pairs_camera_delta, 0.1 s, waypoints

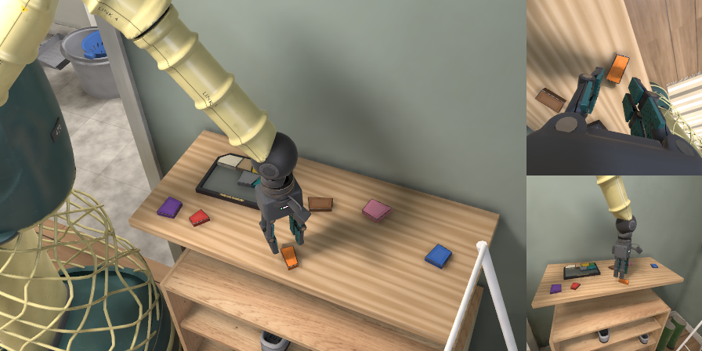R 43 125 1317, 10 70 71, -93 31 -18, 43. Base. Camera 1076, -10 -70 -71

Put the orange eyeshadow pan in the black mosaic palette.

position x=+7 y=+16 z=-5 rotation rx=-0.1 ry=+1.9 rz=+2.4 | base forward=+0 left=+0 turn_left=+0.0
